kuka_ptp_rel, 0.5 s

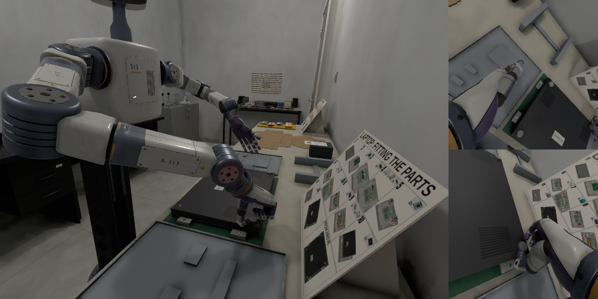R joints 67 46 -89 83 89 -35 -20, 606 -188 18, 2 2 -100, 63 77 2, 15, tips 18 26 107, 17 68 108, 7 44 73, -10 40 65, -21 39 58. L joints 6 77 -29 127 52 -43 129, 465 257 110, 30 -81 -50, -54 -58 61, 30, tips 56 -104 74, 27 -143 97, 4 -154 102, -18 -145 97, -40 -123 85. Torso joints 720. Base. Camera 688 -690 380, -31 90 -30, 94 33 3

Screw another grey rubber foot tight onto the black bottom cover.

R: PTP_REL {A1 -0.09, A2 0.05, A3 -0.07, A4 0.20, A5 -0.27, A6 0.14, A7 0.27}
R: GRIP(18.7)
R: SET_thumb({thumb_x -1.2, thumb_y -2.7, thumb_z 0.0})
R: SET_index({index_x -1.0, index_y 2.5, index_z 0.0})
L: PTP_REL {A1 -0.04, A2 0.05, A3 0.01, A4 0.02, A5 -0.01, A6 0.06, A7 0.03}
